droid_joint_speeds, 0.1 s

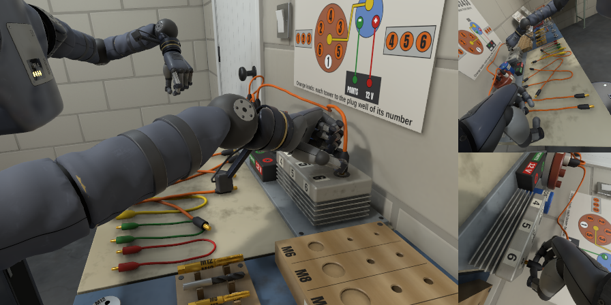R joints 32 57 -40 106 27 -31 -35, 647 -312 109, 81 -38 -44, 42 91 0, 2, tips 17 34 107, 18 57 109, 6 45 63, -10 43 56, -22 42 51. L joints 42 73 -37 119 108 -73 -29, 393 243 141, -16 -6 -99, -34 94 0, 12, tips 17 -28 106, 17 -66 108, 7 -43 74, -10 -40 66, -22 -39 59. Torso joints 706. Base. Camera 372 -721 321, 18 91 -37, 98 -21 -6

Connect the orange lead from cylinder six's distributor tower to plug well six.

[-0.05, 0.02, 0.01, -0.01, -0.01, 0.06, 0.01, 1.00, 0.000, 0.000, 0.000, 0.000, 0.000, 0.000, 0.000, 0.000, 0.000, 0.000, 0.000, 0.000, 0.000, 0.000, 0.000, 0.01, -0.01, 0.00, 0.00, -0.01, -0.01, 0.02, 0.88, 0.000, 0.000, 0.000, 0.000, 0.000, 0.000, 0.000, 0.000, 0.000, 0.000, 0.000, 0.000, 0.000, 0.000, 0.000, 0.000, 0.000, 0.000, 0.00]
